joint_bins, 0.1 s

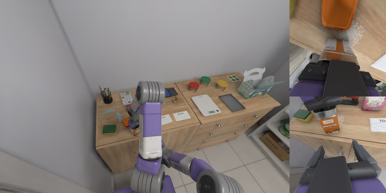R joints -55 79 16 98 -50 -22 -2, 103 418 39, -29 76 -58, 93 36 0, 94. L joints 57 22 -37 123 33 22 -8, 41 531 28, 0 0 -100, 94 35 0, 30. Torso joints 230. Camera -10 78 850, 17 67 -72, 97 -25 0

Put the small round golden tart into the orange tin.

128 128 128 128 128 128 128 255 128 128 128 128 128 128 128 120 128
